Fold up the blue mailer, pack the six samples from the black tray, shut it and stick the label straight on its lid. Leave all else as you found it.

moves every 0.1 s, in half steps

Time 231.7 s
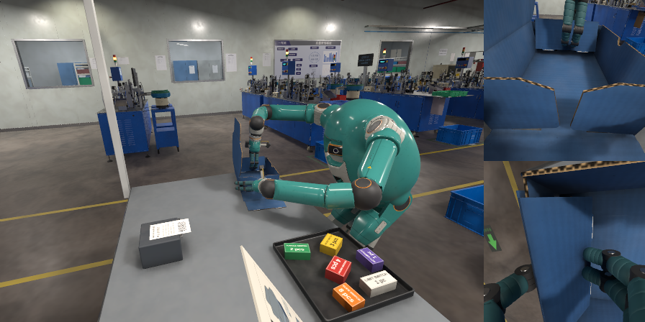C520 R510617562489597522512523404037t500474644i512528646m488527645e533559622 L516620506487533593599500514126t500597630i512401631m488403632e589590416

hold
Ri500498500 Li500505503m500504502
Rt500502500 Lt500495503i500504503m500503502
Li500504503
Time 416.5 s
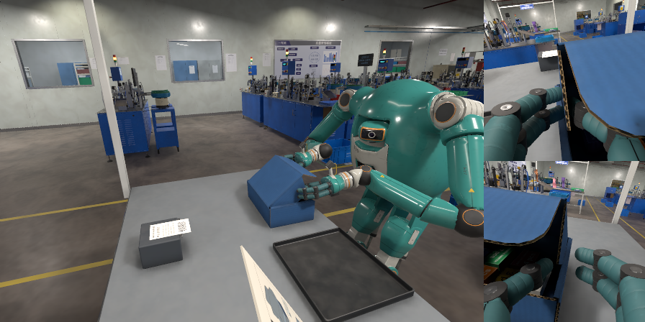C520 R540601505410517460457483589023t500479645i512519646m488520647e598602602 L549601443403516482485517597000t500508645i512492646m488495646e655604399

R491490554510482500500t500505500i500496500m500495500e523454580
R478484554513476500500t500504500i500496500m500495500e513434588
R476480535514472502500t500504500i500496500m500495500e488420574
R481480514515470504500t500504500i500496500m500496500
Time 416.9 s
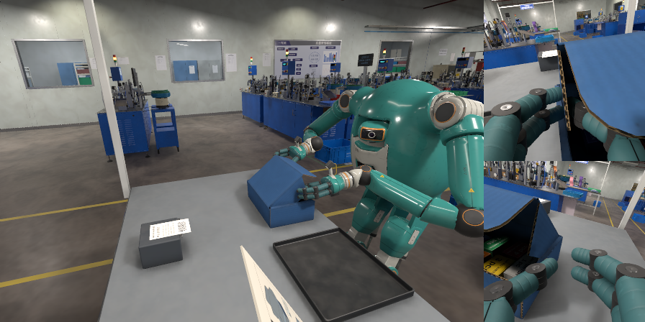C520 R538598515418521447443475578013t500485645i512515646m488514647e600589619 L549601443403516482485517597000t500508645i512492646m488495646e655604399

R481478502517470502500t500502499i500499499m500498499
R480476497516470501500t500508497i500494498m500493498
R480474497516470501500t500501500i500499500m500499500 Lt500480488i500518492m500512494
R482474499516470501500t500506498i500495499m500495498
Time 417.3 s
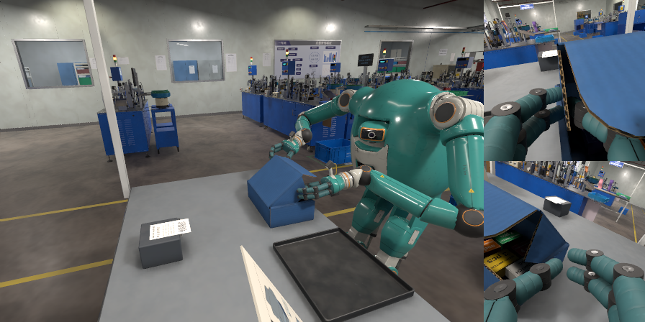C520 R534593514431527433428465560003t500490644i512511645m488509645e591569626 L549601443403516482485517597000t500508645i512492646m488495646e655604399

R482474499516470501500t500499502i500500502m500501501
R480474497517470500500t500501500i500499500m500499500
R480474497517470500500t500508497i500494498m500493498
R480478497516470501500t500503501i500496501m500497501
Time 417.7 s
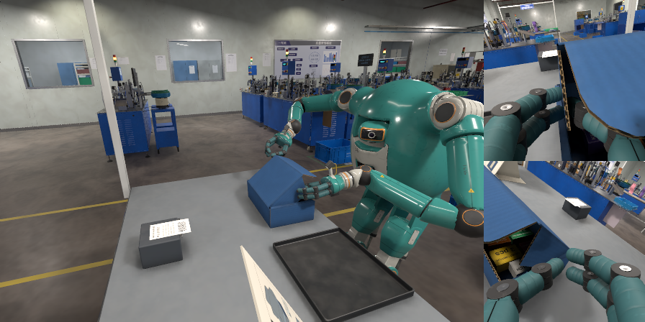C520 R530588513447535423417459538000t500492644i512509645m488508645e585549627 L548601443403516482485517597000t500508645i512492646m488495646e655604399

R483484498514474502500m500498501
R486488498513478500500t500500503i500498502m500499502
R488490497510480500500t500501500i500498500m500499500
R489492496510482500500t500510495i500491496m500491496
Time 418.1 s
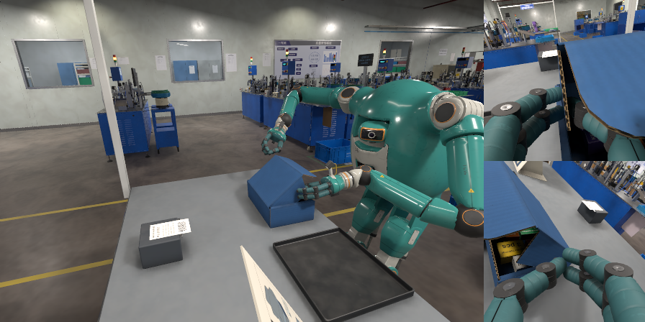C520 R528585513459542419413456521000t500494646i512506647m488506647e580533624 L549601443403516482485517597000t500508645i512492646m488495646e655604399

R490494497510484500500t500516492i500487494m500487494
R489494496508484501500t500523486i500481490m500481490
R490496493508482501500
R489496488511480502500t500516490i500487493m500486493
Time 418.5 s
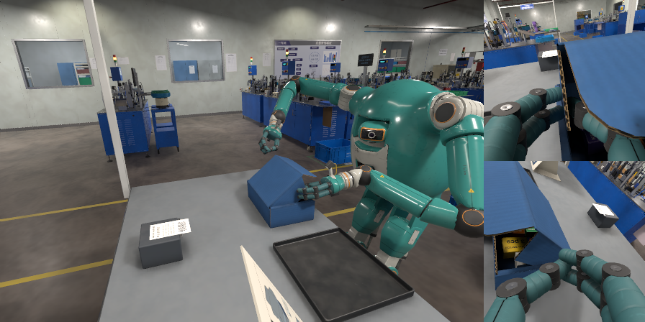C520 R526584512471547417411454505000t500499643i512502645m488502645e575519617 L549601443403516482485517597000t500508645i512492646m488495646e655604399

R486496485516476501500t500514492i500488494m500488494
R486496478517474500500t500515491m500487493e467436429
R484496472517472500500
R485498466516470501500t500514492m500488494
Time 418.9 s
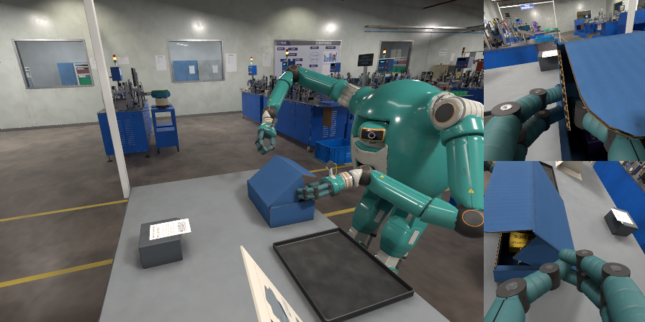C520 R523583507486556418413454483000t500499643i512502645m488502645e568506602 L549601443403516482485517597000t500508645i512492646m488495646e655604399

R486494461517470502500i500488494e472468426
R491496457517470502500e473482430
R494498455517472502500i500489494e476488431
R495500454517472500500e476494428
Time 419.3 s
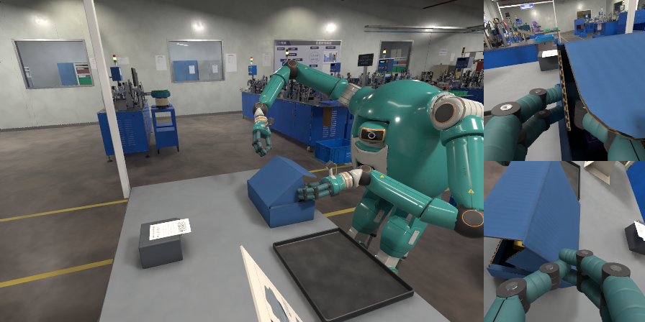C520 R521583499503565424420456459000t500499644i512502646m488502645e562501587 L549601443403517482485517597000t500508645i512492646m488495646e655604399

R495492454516470501500e481492424
R499504456516472501500e480502430
R501500452512476503500i500488494e486506441
R507508445510482503500e486512441
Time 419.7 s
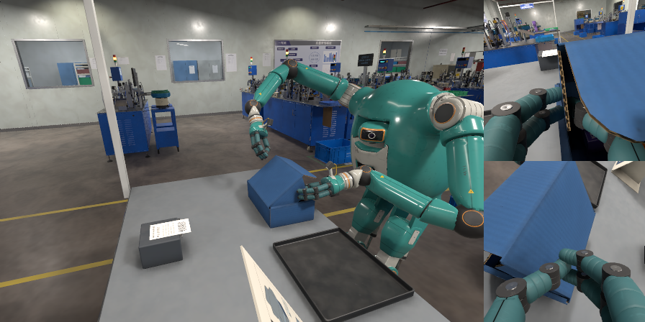C520 R521583489517574435431462439000t500499644i512502645m488502645e558502572 L549602443403517482485517597000t500508645i512492646m488495646e655604399

R508504437507486502500
R512528436508486501500
R511528434507486502500
R509530448505488504500
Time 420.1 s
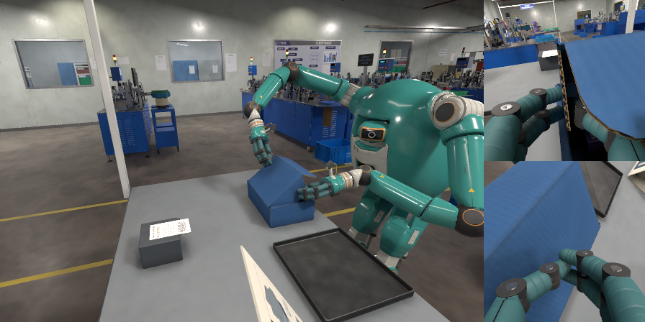C520 R524586475523577441439464429000t500499644i512502645m488502645e556505557 L549601443403517482485517597000t500508645i512492646m488495646e655604399

R507530470505490504500
R510526487504494502500 Lt500479488m500511495
R514524499
R510516503
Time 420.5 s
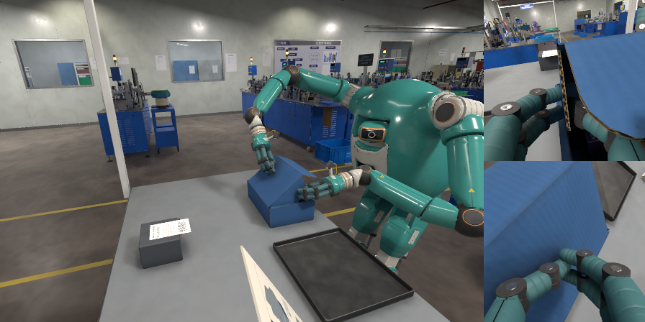C520 R526592472525579444443465425000t500499644i512502645m488502645e555508552 L549601443403517482485517597000t500508645i512492646m488495646e655604399

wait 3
Lt500489495i500509497m500506498
Lt500499500i500501500m500501500
Lt500502500i500499500m500499500
Lt500502500i500497500m500497500
Lt500503499i500496499m500496499
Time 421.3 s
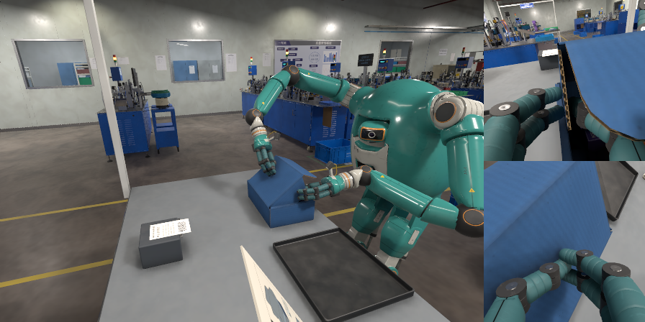C520 R526593472525579444443465426000t500499644i512502645m488502645e555508552 L549602443403517482485517597003t500511646i512490646m488493647e656603399

Lt500507500i500492500m500490500
Lt500512499i500491500m500488500
Lt500508500
Lm500494500
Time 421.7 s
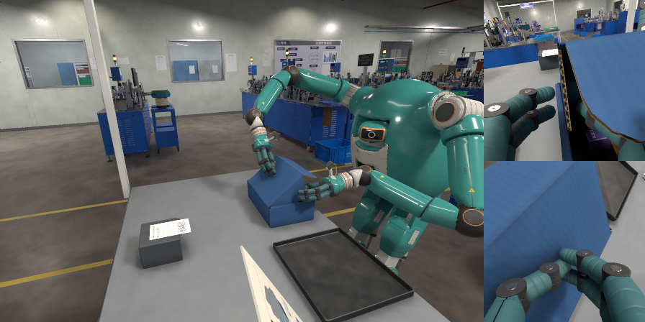C520 R526593472525579444443465426000t500499644i512502645m488502645e555508552 L549602443403517482485517597022t500521645i512481646m488482647e655603399

hold
hold
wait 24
L511500504
L526500508
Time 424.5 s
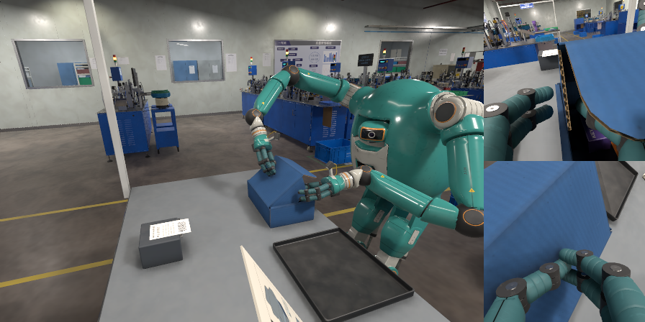C520 R526593472525579444443465426000t500499644i512502645m488502645e555508552 L549602443403517482485517597024t500521645i512480646m488480647e656604399

L543500511
L552498506e539504496
L548496491t500496499i500502499m500503499e540492483
L538494474t500497500i500503500m500503500e538482471
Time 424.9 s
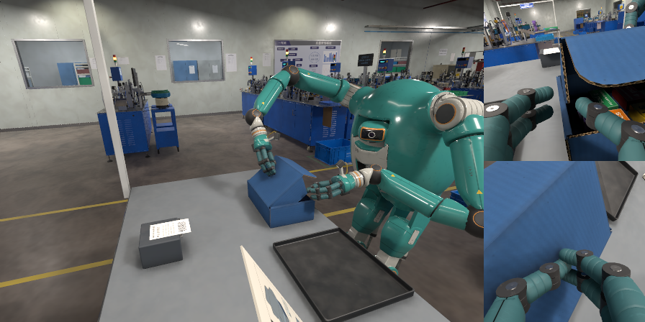C520 R526593472525579444443465426000t500499644i512502645m488502645e555508552 L559601443403517482485517597023t500521645i512480646m488481646e664604398

L523492453502500496500t500496499i500503499m500503499e538474467
L509490441502500493500t500490497i500508498m500508498e536476471
L493480448504498489500t500496501i500503501m500504501e508474471
L480470460510496483500i500502501m500503501e469468468
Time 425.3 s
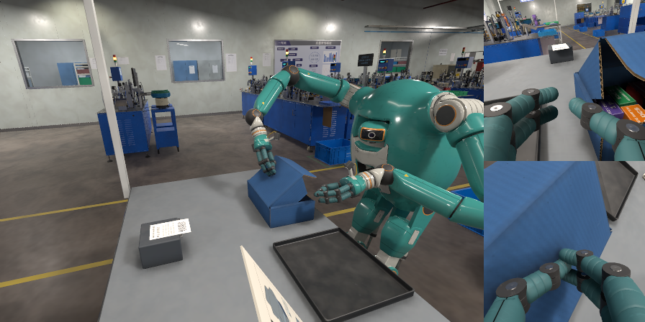C520 R526593472525579444443465426000t500499644i512502645m488502645e555508552 L562599433404522482485516598009t500513643i512486645m488487645e670599391

L469458468510496477500t500500502i500501501m500502501e438460467
R500502500 L468454477511496474500t500497500i500504500m500504500e426458471
L478448491511496472500t500497500e417462482
L492448509513496470500t500495500i500504500m500505500e409468495
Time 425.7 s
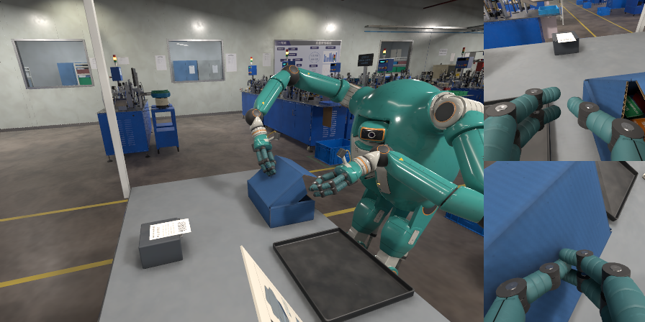C520 R526593472525579444443465425000t500499644i512502645m488502645e555508552 L556591428409538482485511598007t500512645i512488646m488489646e655590385

L495450526513496470500t500496500i500504500m500505500e398472511
L495452536513496470500t500495500i500504500m500505500e391474524
L494460542512496473500i500504500m500504500
L496476545511496474500i500504500
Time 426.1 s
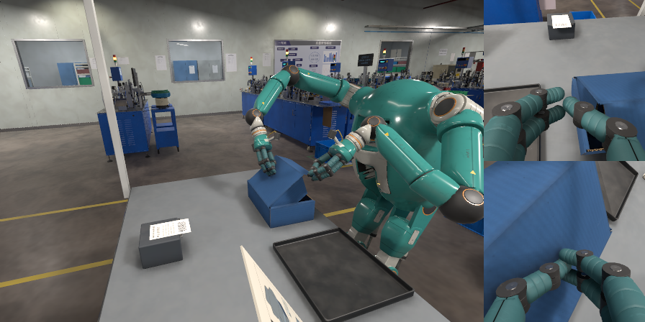C520 R526593472525579444443465425000t500499644i512502645m488502645e555508552 L555580435421560484484504599000t500506645i512493646m488495647e633585390

L497484550507496480500t500495498i500503499m500504498
L501490554505498486500t500487494i500509496m500510495
L501494559504498489500t500480488i500515492m500516491e441486541
L501496564504498489500t500478486i500517491m500519490e442458523
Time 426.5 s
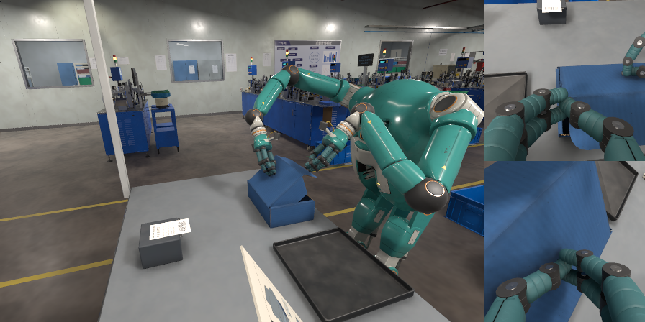C520 R526593472525579444443466425000t500499644i512502645m488502645e555508552 L556578446430570486482502598000t500502644i512496645m488497645e618582399

L499498566506500491500m500518491e442434509
L498498561504500492500e447432509
L499504558502500493500t500481488e453450520
L499504558e458464531
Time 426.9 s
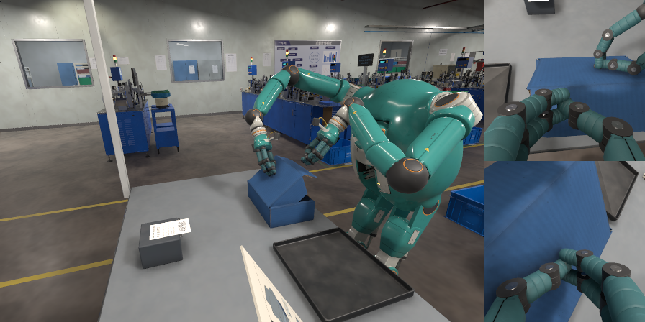C520 R526593472525579444443465425000t500499644i512502645m488502645e555508552 L555577460434574487481501598000t500501643i512498645m488499645e606569403

L499514558502500499500e465480536
L496514555e470488540
L495512544e479494533
L495510531e487498522
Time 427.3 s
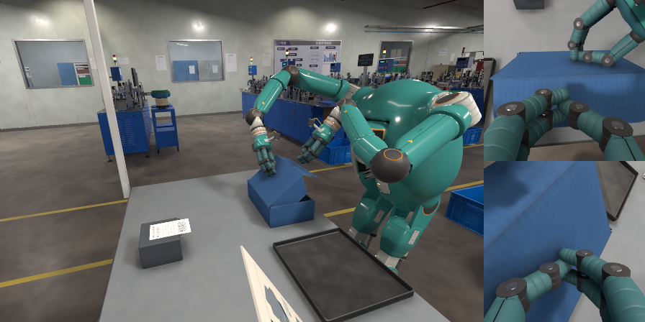C520 R526593472525579444443465425000t500499644i512502645m488502645e555508552 L555580471434574487481500598000t500501643i512498645m488499645e600566410

L499506516
L501502504
hold
hold
hold
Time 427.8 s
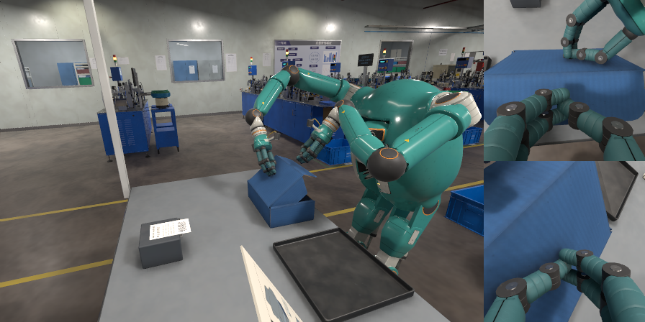C520 R526593472525579444443465425000t500499644i512502645m488502645e555508552 L554581473434574487481500598000t500501643i512498645m488499645e599566412

L497504500
L496508498
L496514495
L496520495500500503500
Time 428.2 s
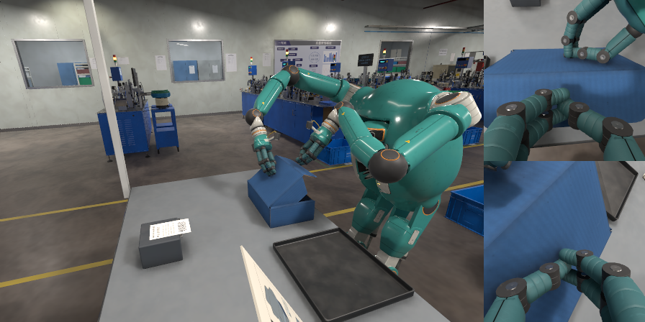C520 R526593472525579444443465425000t500499644i512502645m488502645e555508552 L554583473434574487481500598000t500501643i512498645m488499645e600567411

L498522497
L500522497499500506500
L499522496499500508500
L499524496498500511500
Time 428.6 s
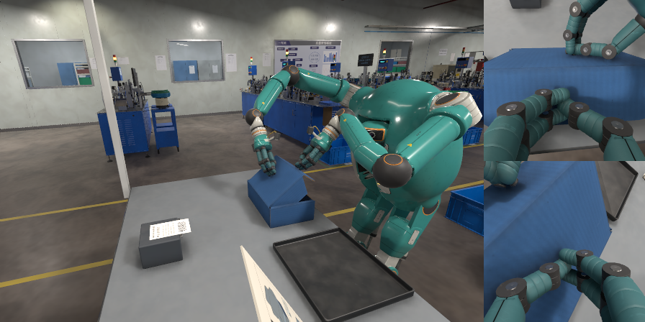C520 R527593472525579444443465426000t500499644i512502645m488502645e555508552 L553588472430570487481500598000t500501643i512498645m488499645e602570410

R500502500501498502500 L500524497498500511500
R503504500501496502500 L502524499498500511500
R503504500504496502500 L500524500498500511500e516524498
R503506500504496502500 L500524500497500510500e516526501
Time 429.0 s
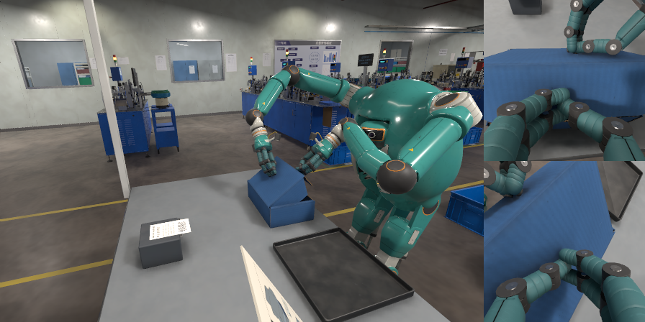C520 R527593472525580446445466424000t500499644i512502645m488502645e555508551 L553592472425565486481499598000t500501643i512498645m488499645e605574408

R503504500502496503500 L501524502497500510500e514524499
R503506500501498504500 L501524502499500508500e514522499
R503504500499500506500 L498524501499500508500e516522498
R503504500499500506500 L497524500499500508500e516522498
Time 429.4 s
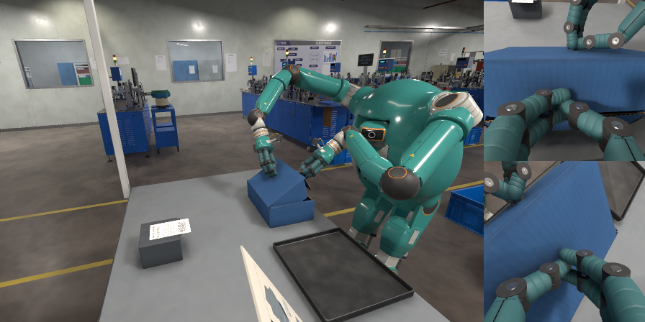C520 R528594472523582447447464423000t500499644i512502645m488502645e555507551 L554597472420559485481500598000t500501643i512498644m488499645e608579409

R503504500499498506500 L496524498499500508500e518522497
R503506500499498506500 L493524498499500508500e518520497
R504504499499500506500 L490518497498500507500e516520498
R506504501501500504500 L493512498499500506500e514518502
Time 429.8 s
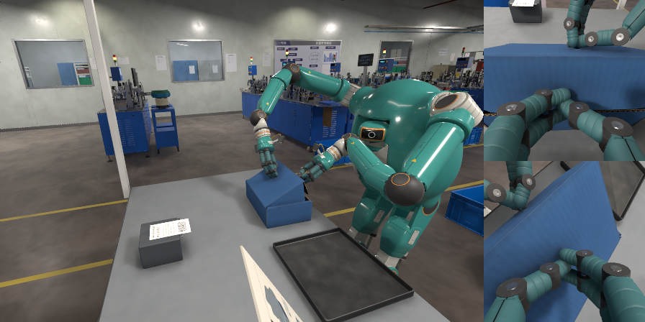C520 R528595472520582447449462423000t500499643i512502645m488502645e556506552 L553601472417554484481500598000t500501643i512498644m488499645e612583408

R504504502 L497506500500500503500e508512501
R501502502501500502500i500489494 L497502500
hold
hold
Ri500488494
hold
hold
R500502500
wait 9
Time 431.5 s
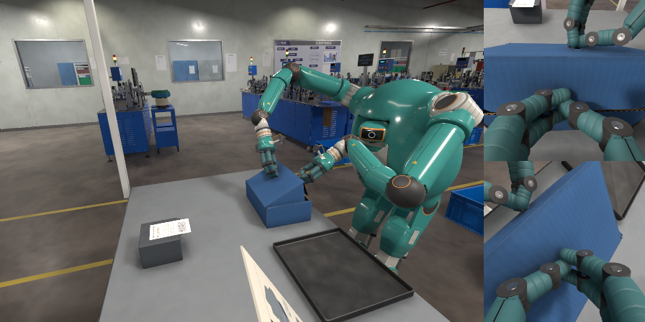C520 R529595472519583447450462422000t500499643i512503645m488502645e556505552 L553602472417553484481500598000t500501643i512498644m488499645e613585408

hold
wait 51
L497504500500500503500e506508501
L497506502499500506500e512518503
L498512504499500508500i500513493e518524504
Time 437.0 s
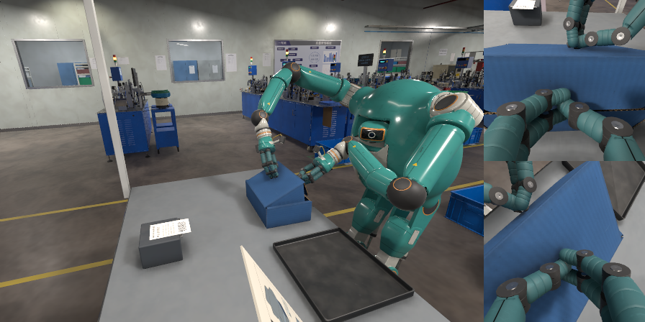C520 R529596472519583447450462422000t500499643i512503645m488502645e556505552 L553602472415550484481500598000t500501643i512498644m488499645e614587409

L498514504498502511500e521524504
L500516503497502512500e522524503
L498514501497500512500e522522503
L498512501497500512500e522522503
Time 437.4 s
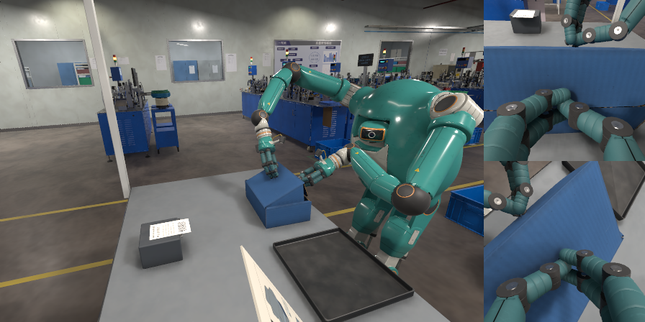C520 R529596472519583447450462422000t500499643i512503645m488502645e556505552 L553605473411543484482500598000t500501643i512498644m488499645e619592410

L498510501498502514500e524522502
L500510503498502514500e523522500
L500508500498500514500e522520503
L497506500498500514500e522518503
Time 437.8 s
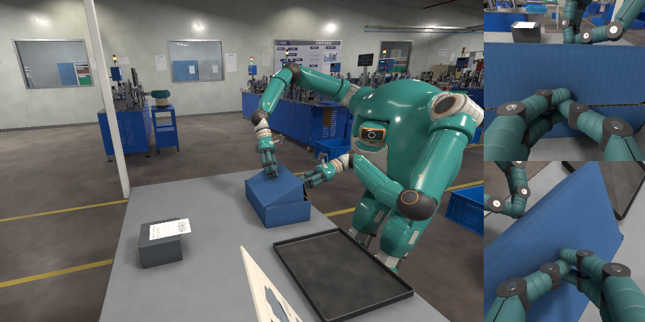C520 R529596472519583447450462422000t500499643i512503645m488502645e556505552 L553606473407532484483500598000t500501643i512498644m488499645e624597410

L494506499498500517500e524518502
L493504498498500517500e522516503
R500502500 L493504498496500515500e521516502
L493504498497500512500e520514503
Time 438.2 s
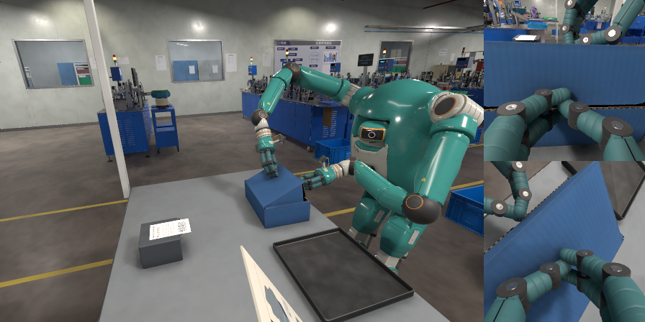C520 R529595472519583447450462422000t500499643i512503645m488502645e556505552 L551607473404521483483500598000t500501643i512498644m488499645e628600411

L494502499499500508500e517512502
L496500498499500506500e511508502
hold
hold
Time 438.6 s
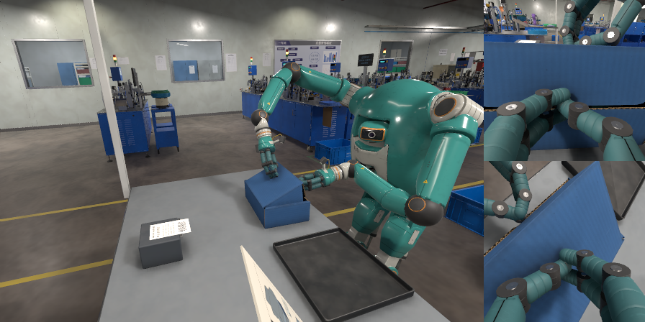C520 R529595472519583447450462422000t500499643i512503645m488502645e556505552 L551607473403517483483500599000t500501643i512498644m488499645e631602412

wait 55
L497500500
hold
L497498500
L497494500e504504502
L496490498e510508503
Rt500517489i500485492m500485492 L496488498e511510504
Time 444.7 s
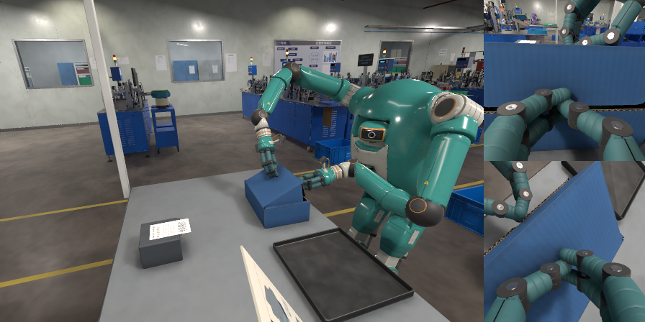C520 R529595472519583447450462422000t500500643i512503645m488502645e556505552 L551606472403518483483501599000t500501643i512498644m488499645e632603412

Rt500513492i500488494m500488494 L496488498e512510506
Rt500509495i500491496m500491496 Le512510506
Rt500505498i500494498m500494498 L496492498e512508506
Rt500501500i500498499m500497499 L493494498e510508507
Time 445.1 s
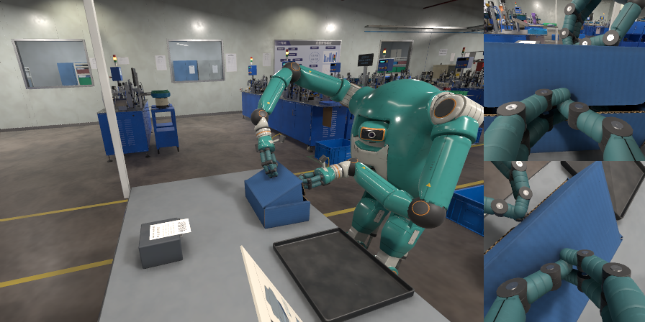C520 R528595472518583447450461423000t500500643i512504646m488504646e556505552 L551605472403518483483501599000t500501643i512498644m488499645e635605414

Rt500499501i500498499m500498499 L489494496e510508507
Rm500497499 L488496497e510510507
Rt500501500i500496498m500495498 L488494497e506506505
Ri500495498m500494498 Le501502502
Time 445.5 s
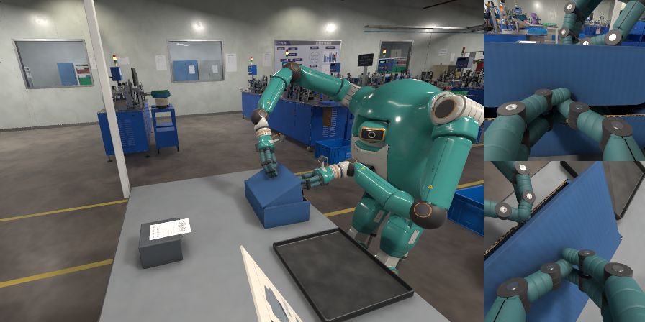C520 R528594472518583447450461423000t500500643i512505646m488505647e556505552 L549605472403518483483501599000t500501643i512498644m488499645e637607415

Rt500502500i500494498 L493494498
Rt500502499
hold
Rt500500499i500495498
Rt500501499i500494497m500493497
Rt500503499i500492497m500492497
Rt500507497i500490496m500490496
Ri500490495m500489495
Rt500504499i500493497m500492497
R504510499500498500500t500505497i500492496m500491496
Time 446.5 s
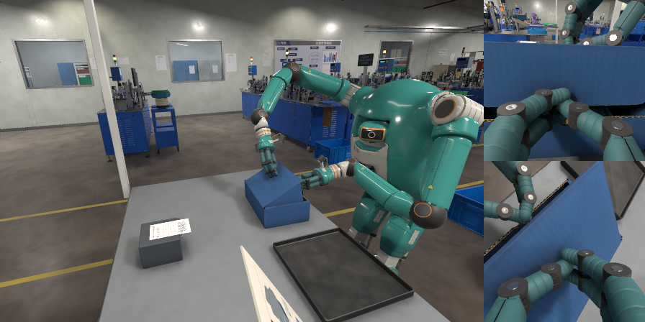C520 R528595472518583447450461423000t500501643i512504646m488504647e556505552 L549605472403518483483501599000t500501643i512498644m488499645e637607415

R506512501500498503500t500501500i500495498m500494498 Le506506505
R507514500499500506500t500499500i500496498m500495498 Le513510508
R508516501499500506500 L497496500e514512509
R508516501499500506500 Le514510509
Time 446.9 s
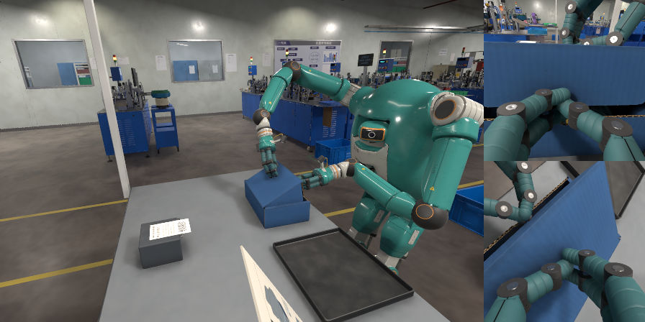C520 R529595473515583446452458423000t500501642i512505646m488505647e556504553 L549606472403518483483500599000t500501643i512498644m488499645e640609417

R508518501499498506500t500499501 Le514510509
R508520501499498506500 L497494500e513510510
R510522500501500504500i500495499 Le513510510
R511524502501500504500 Le513510510
